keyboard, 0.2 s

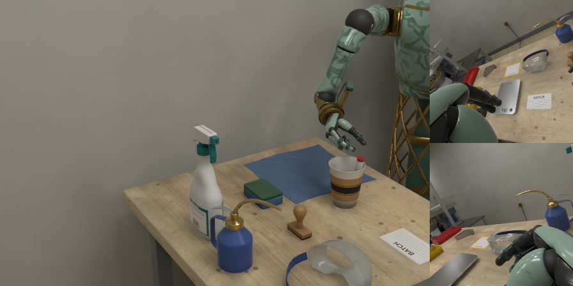R 322 668 1398, 66 35 -67, -71 0 -70, 20, tips 13 17 104, 13 62 106, 5 37 62. L 517 442 1479, 0 100 0, 27 0 96, 81, tips 13 10 103, 18 -89 104, 3 -89 105. Camera 1739, -1 42 91, 100 3 0

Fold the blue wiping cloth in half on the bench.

R> d4 w12 i2 e1 j2 x1 thumb 0 1 0 index 0 -2 -1
